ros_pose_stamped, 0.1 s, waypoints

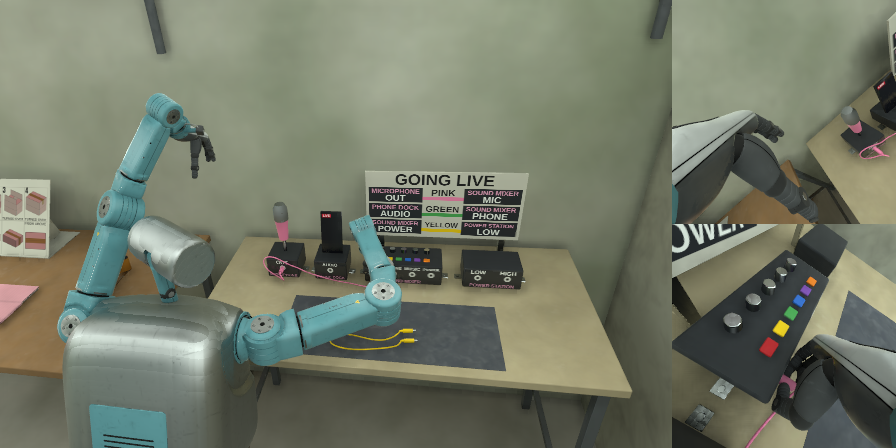R 605 -448 28, 19 38 -90, -5 -92 -40, 1, tips 15 36 105, 18 58 108, 6 45 63. L 540 29 447, 0 0 -100, -100 0 0, 96, tips 15 12 123, 21 -106 124, 4 -106 125. Base. Camera -617 -588 967, 84 17 -51, 17 -98 -6
right_pose: {position: {x: 0.6054, y: -0.4476, z: 0.0283}, orientation: {x: -0.974, y: 0.042, z: -0.090, w: 0.201}}
right_gripper: {position: 0.0008}
right_thumb: {thumb_x: 0.0151, thumb_y: 0.0358, thumb_z: 0.1048}
right_index: {index_x: 0.0183, index_y: 0.0580, index_z: 0.1081}
right_middle: {middle_x: 0.0064, middle_y: 0.0451, middle_z: 0.0630}
left_pose: {position: {x: 0.5404, y: 0.0290, z: 0.4469}, orientation: {x: -0.707, y: 0.707, z: 0.000, w: 0.001}}
left_gripper: {position: 0.0960}
left_thumb: {thumb_x: 0.0152, thumb_y: 0.0120, thumb_z: 0.1231}
left_index: {index_x: 0.0212, index_y: -0.1057, index_z: 0.1242}
left_middle: {middle_x: 0.0041, middle_y: -0.1062, middle_z: 0.1253}
base: {forward: 0.0000, left: 0.0000, turn_left: 0.000}

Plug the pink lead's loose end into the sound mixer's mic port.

right_pose: {position: {x: 0.6081, y: -0.4447, z: 0.0293}, orientation: {x: -0.974, y: 0.039, z: -0.091, w: 0.202}}
right_gripper: {position: 0.0007}
right_thumb: {thumb_x: 0.0151, thumb_y: 0.0348, thumb_z: 0.1048}
right_index: {index_x: 0.0183, index_y: 0.0590, index_z: 0.1081}
right_middle: {middle_x: 0.0065, middle_y: 0.0443, middle_z: 0.0630}
left_pose: {position: {x: 0.5418, y: 0.0294, z: 0.4463}, orientation: {x: -0.707, y: 0.707, z: 0.000, w: 0.000}}
base: {forward: 0.0000, left: -0.0002, turn_left: 0.000}
